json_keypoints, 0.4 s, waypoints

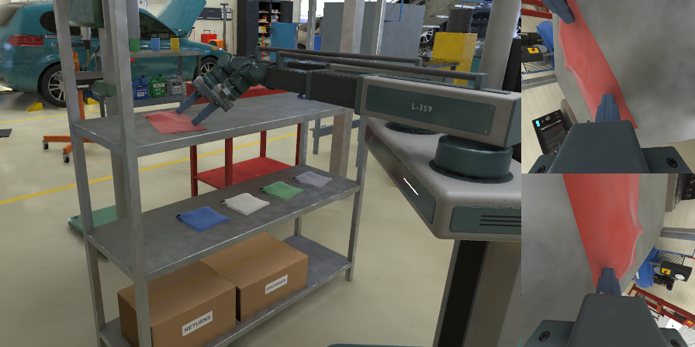R 759 -531 968, 73 15 -67, 66 13 74, 0. L 675 -376 968, 74 -4 -67, -67 4 -74, 0. Camera 447 947 1280, 1 -94 -34, -100 -2 3
{"right": {"points": [672.2, -548.7, 1048.1, 752.9, -532.6, 960.2, 766.0, -530.0, 975.1]}, "left": {"points": [586.1, -371.5, 1048.2, 668.2, -376.0, 960.2, 681.6, -376.9, 975.0]}}

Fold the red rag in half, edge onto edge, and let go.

{"right": {"points": [724.7, -521.6, 1047.0, 802.8, -495.7, 959.1, 815.6, -491.6, 973.9]}, "left": {"points": [618.9, -345.8, 1047.1, 700.6, -347.3, 958.7, 714.3, -347.6, 973.7]}}
